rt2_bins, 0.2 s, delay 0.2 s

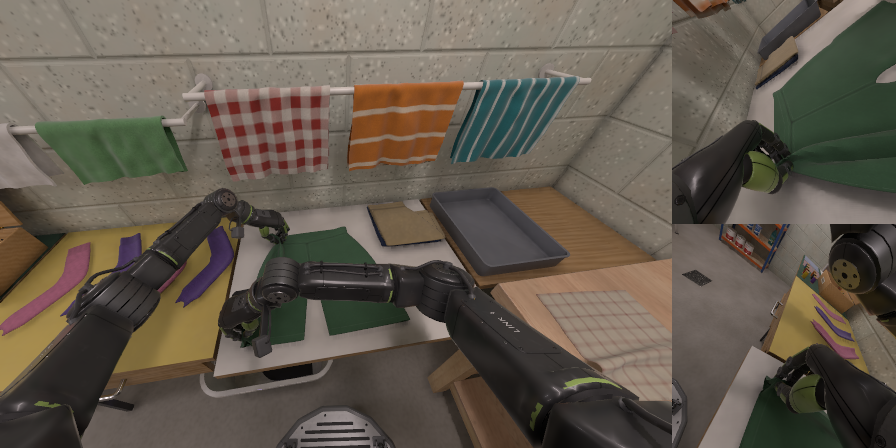R 314 200 47, 0 2 -100, 0 100 2, 0, tips 19 49 121, 25 59 126, 4 54 125, -12 50 121, -28 52 109. L 612 183 29, 4 -3 -100, -41 91 -4, 0, tips 17 -44 121, 21 -59 125, 4 -59 124, -12 -55 122, -28 -58 109. Base. Head -1 44. Camera 106 0 592, 72 -2 -70, -2 -100 0

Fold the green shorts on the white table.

0 130 115 139 130 128 128 255 128 128 128 128 128 128 128 128 128 128 128 128 128 128 128 129 121 135 129 125 130 255 128 128 128 128 129 128 128 129 128 128 128 128 129 129 128 128 128 128 128 128
